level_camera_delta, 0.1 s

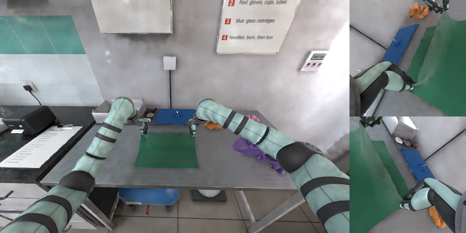R 91 418 446, 5 99 -16, -31 17 94, 0, tips 13 30 106, 16 41 105, 4 41 106. L -162 418 453, -7 99 -15, -44 -17 -88, 0, tips 10 -36 105, 18 -40 105, 3 -43 106. Base. Head 2 27. Camera 497, 0 57 82, 100 0 0

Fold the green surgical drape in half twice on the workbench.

R501509514499502499500t502523491i500487495m500493496 L499509513499498501500t505479491i498512494m501509495 B500500500
